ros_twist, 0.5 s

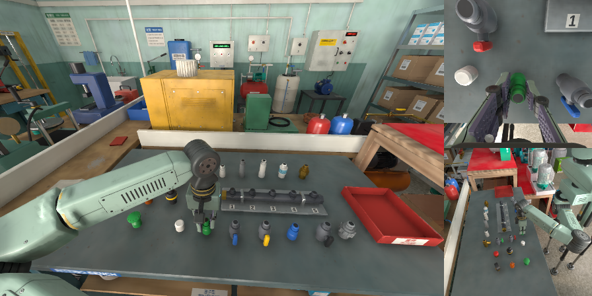R 541 55 52, -1 0 -100, -4 -100 0, 23. Base. Camera 245 2 515, 84 1 -54, 2 -100 0

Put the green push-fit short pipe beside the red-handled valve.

twist: {linear: {x: 0.002, y: 0.000, z: -0.006}, angular: {x: 0.00, y: 0.00, z: 0.00}}
gripper: {position: 0.014}
cmd_vel: {linear: {x: 0.000, y: 0.000}, angular: {z: 0.000}}
